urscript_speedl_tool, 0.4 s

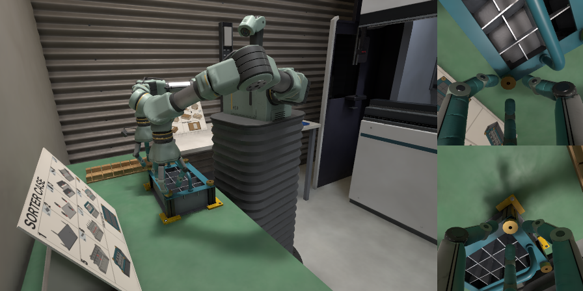R -285 354 887, 1 100 0, 61 -1 79, 42, tips 0 -29 146, 25 15 146, -25 15 147. L -169 356 677, 1 100 0, 90 -1 43, 43, tips 0 30 146, 25 -14 147, -25 -15 146. Base. Camera 472, -1 32 95, 100 3 0

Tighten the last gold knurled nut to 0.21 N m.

speedl(in_tool([-0.001, 0.000, 0.026, 0.00, 0.00, 0.00]), a=5) # right
rq_move(179) # right
set_thumb([0.000, 0.000, 0.000]) # right
set_index([0.000, 0.000, 0.000]) # right
set_middle([0.000, 0.000, 0.000]) # right
speedl(in_tool([0.001, -0.001, 0.025, 0.00, 0.00, 0.00]), a=5) # left
rq_move(179) # left
set_thumb([0.000, 0.000, 0.000]) # left
set_index([0.000, 0.000, 0.000]) # left
set_middle([0.000, 0.000, 0.000]) # left
set_base([0.000, 0.000, 0.000])
